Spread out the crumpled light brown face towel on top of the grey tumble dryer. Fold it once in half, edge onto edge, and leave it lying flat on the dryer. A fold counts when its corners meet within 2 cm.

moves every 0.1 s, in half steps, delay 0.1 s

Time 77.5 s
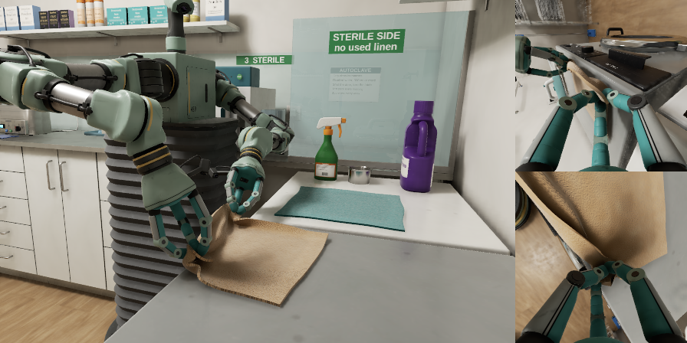C512 R475563392541591497528485405007t500505644i507509648m482500643e388492420 L490563444483556419469575558000t500510647i505494646m495496647e520533560

hold
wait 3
R499496502500500500500t500508493i478483482m518500492
Rt500485501i498495494m504508500
Rt500462504i518507498m490516503
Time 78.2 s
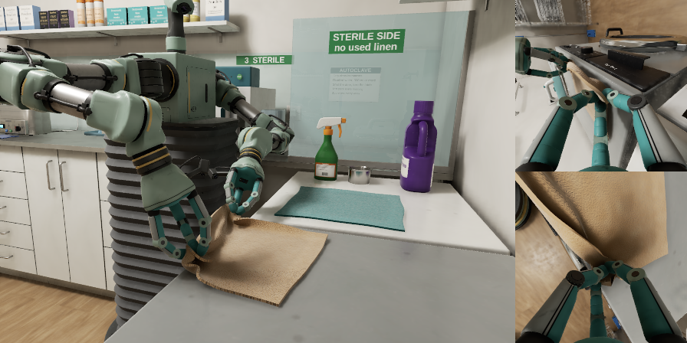C512 R475563392540591497527485405007t500504644i508509648m482499643e388492420 L490563444483556419469575558000t500510647i505494646m495496647e520533560

Rt500461504i523510500m487518504
Rt500467501m487517503
Rt500488499m493507501
Rt500499500i504502500m498502500
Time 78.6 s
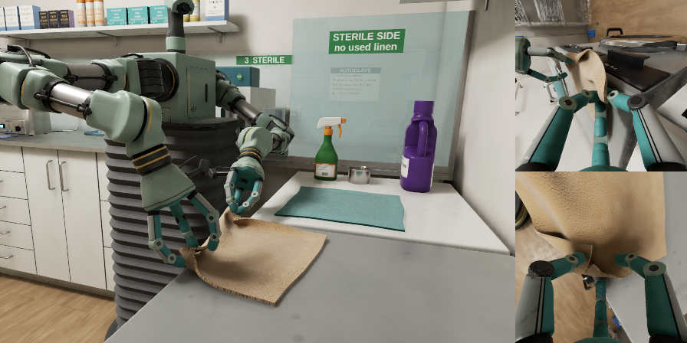C512 R475563391540591497527485405056t500462647i529517647m469518647e388492420 L490563444483556419469575558000t500510647i505494646m495496647e520533560

hold
Rt500502500i495497499m504497499
Rt500506498i489493497m510494497
Rt500508498i487493496m512493497
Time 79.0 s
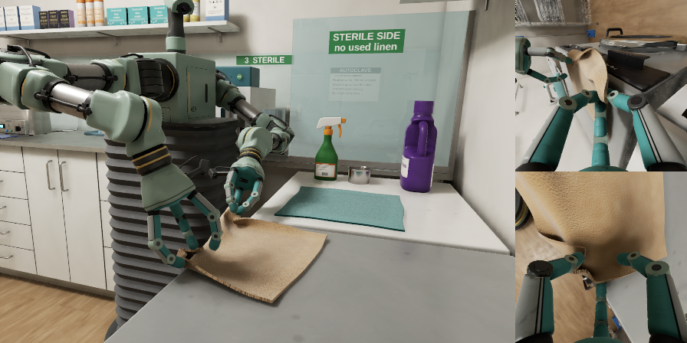C512 R475563392540591497528485405053t500464647i528516646m470517646e388492420 L490563444483556419470575558000t500510647i505494646m495496647e520533560

Rt500505499i493496498m506496499
R487496502502504504500i498499500e502508501
R474496501504508509500t500500501i501500502
R460494497505512515500i501501502m499501501
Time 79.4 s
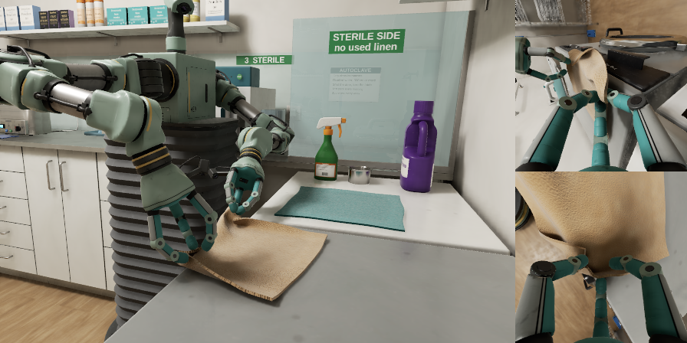C512 R474563392539592498527486405036t500470645i519511644m478512645e388492420 L490563444483556419469575558000t500510647i505494646m495496647e520533560

R455494497504512516500t500494501i511507502m490506502
R455490497505514519500
R455484497506516522500m493504501
R462464498504514516500i504502500
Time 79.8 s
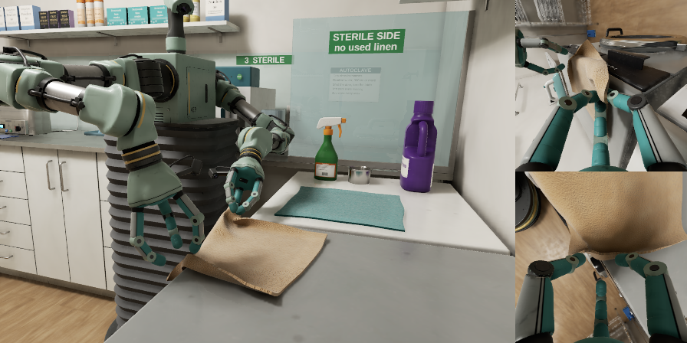C512 R467562391530595498520491402053t500465646i529517647m470517646e386493421 L490563444483556419470575558000t500510647i505494646m495496647e520533560

R472444500503508511500
R495432504501510505500
R525432508503516507500 L498498503
R561450515505532512500
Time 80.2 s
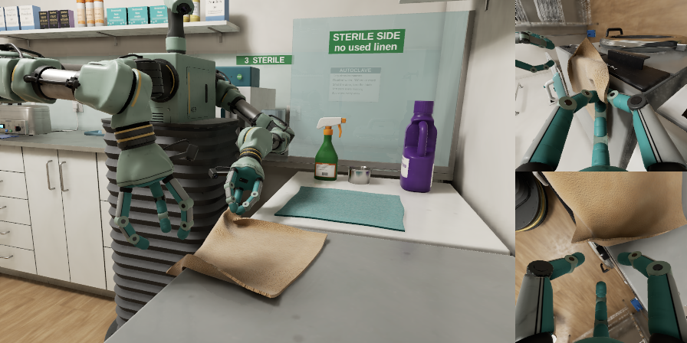C512 R463554390523597498514495401056t500464646i531518647m469518646e384492421 L490563444483556419470575558000t500510647i505494646m495496647e520533560

R591472519507544516500
R610492523507554520500
R617500526507558520500
R613500525507556520500e650482478 Le498498496
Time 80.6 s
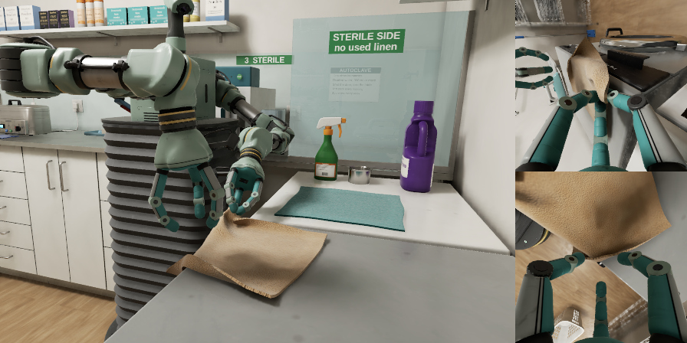C512 R478550393513599497489499401056t500464646i531518647m469518646e399489416 L490563444483556419469575558000t500510647i505494646m495496647e520533560

R607500524506554517500e646480489
R591498519505546515500e625486497
R570498516505536512500e600490504
R542498511503522507500
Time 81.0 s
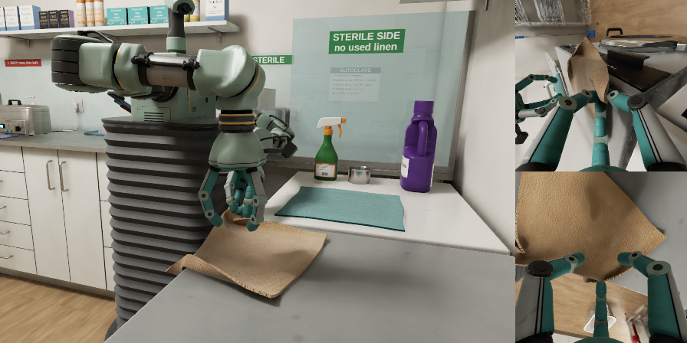C512 R495550396502600499459500409056t500464646i531518647m469518646e423486413 L490563444483556419469575558000t500510647i505494646m495496647e520533560

hold
R505496503500504500500
hold
hold
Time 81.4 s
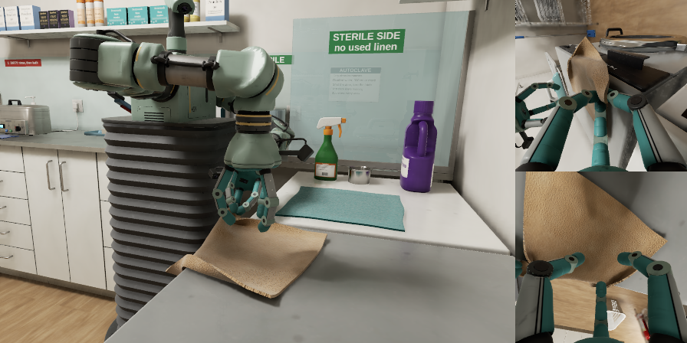C512 R499551397500600500453500412056t500464646i531518647m469518646e430486414 L490563444483556419469575558000t500510647i505494646m495496647e520533560

hold
hold
R498496503
hold
Rt500499500i501500500m499501500
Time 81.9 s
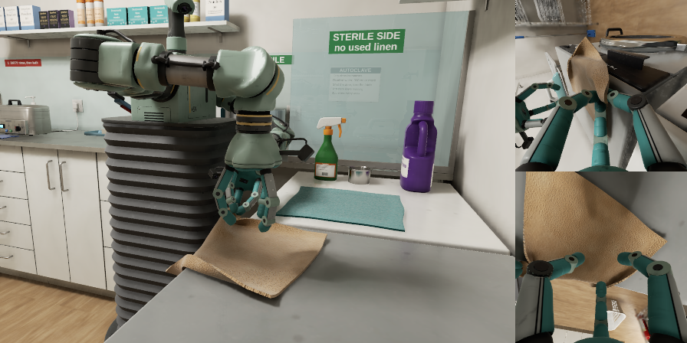C512 R499551397500600500453500412056t500464646i531518647m469518646e431486414 L490563444483556419469575558000t500510647i505494646m495496647e520533560

R503506507t500491500i508505500m491505500 Lt500481488i480515483m522514481
R509524512t500490500i509505500 Lt500498495i498504494m503503493
R516542516i507504500 Lt500517499i517493500m483491499
R518554517 Lt500522500i523490501m477488500
R514558515 L497496512499502497500t500521501i523489502m476487502
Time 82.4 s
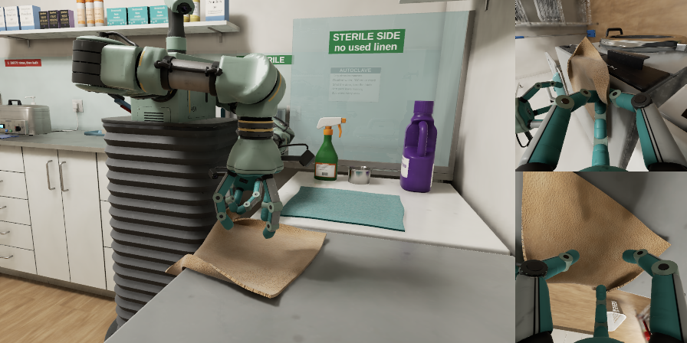C512 R501554398500600500453500412074t500455646i539522647m461522646e432487414 L490563444483556419470575558007t500515646i509493644m493495644e520533560

R507558511 L495496527500506493500t500510500i512494501m487493501
R501548505 L493496543498510487500t500502500i504498500m495498500
R500536504 L493494551499512483500
R498520503 L493496554498514480500
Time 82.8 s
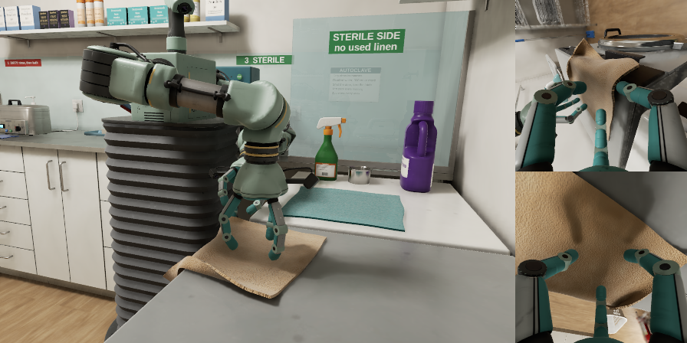C512 R503565400500600500453500412076t500454646i540523647m461523646e435491414 L490563447482556419474576559051t500534646i529484647m471483646e522533562

R498508503 L493498554497516477500
L495506551496520472500
L496512546497524466500
R507500504500496500500 L498516538497524466500
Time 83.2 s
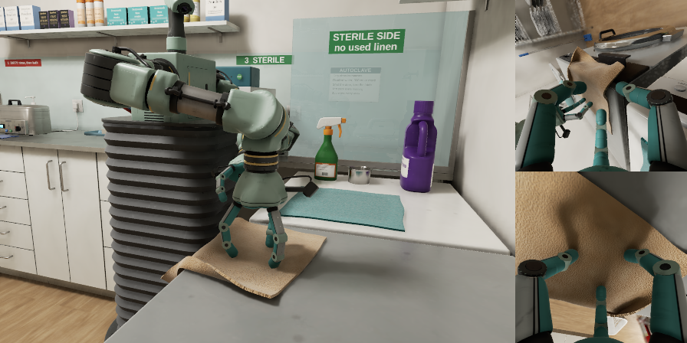C512 R503567400500600500453500412076t500454646i540523647m461523646e435492414 L489563456483557420489580559050t500533647i529484646m471484646e526533569

R519500507500492500500 L499514530498520473500
R530500508500488500500 L498508520497514482500
R536498510500486500500
R538498511500486500500
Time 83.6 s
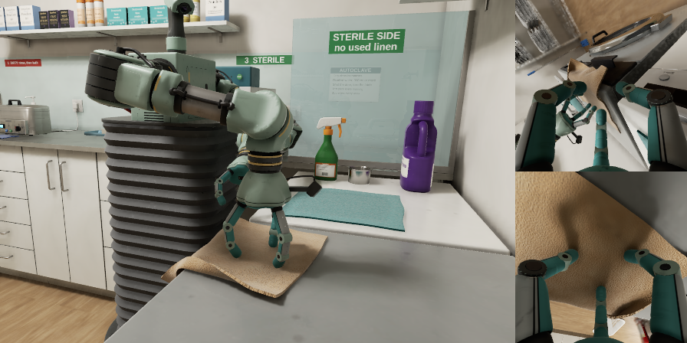C512 R505567400500600500456500410076t500454646i539524646m460523646e438492415 L489566462483559421511581558050t500533647i529484646m471484646e529531572

R538500511500486500500i501499500
R538500511500486500500
R536498510500486500500t500500501 L498498503
R529498510500488500500i502499501
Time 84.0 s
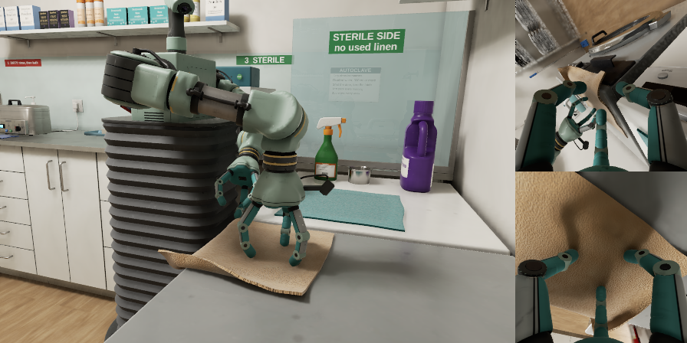C512 R512567401500600500463500407076t500454646i539523646m460523646e444493416 L489566462483559421513581557050t500533647i529484646m471484646e529531572

hold
Rm501500501 L499498502
R501500503
Rt500499500
